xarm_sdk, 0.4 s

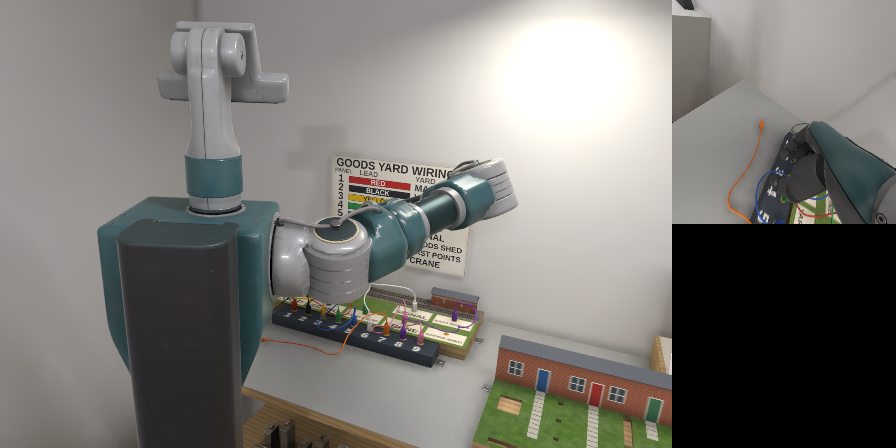R 523 -124 142, -10 5 -99, 37 93 1, 13, tips 15 27 124, 15 67 125, 6 43 74, -10 40 66, -22 39 60. Camera -616 -199 675, 95 4 -30, 5 -100 2
arm.set_servo_cartesian([523.0, -123.7, 141.8, 179.3, -6.1, 158.4])
arm.set_gripper_position(116)
arm.move_thumb(15.3, 27.1, 124.4)
arm.move_index(15.4, 67.0, 125.3)
arm.move_middle(6.1, 43.4, 74.2)
arm.move_ring(-9.8, 40.0, 65.8)
arm.move_little(-21.6, 39.0, 59.9)

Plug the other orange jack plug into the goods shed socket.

arm.set_servo_cartesian([523.6, -82.4, 143.0, 179.2, -18.8, 136.3])
arm.set_gripper_position(117)
arm.move_thumb(15.1, 26.7, 124.4)
arm.move_index(15.3, 66.7, 125.3)
arm.move_middle(5.7, 43.7, 73.8)
arm.move_ring(-9.9, 39.6, 65.4)
arm.move_little(-21.4, 39.0, 59.9)
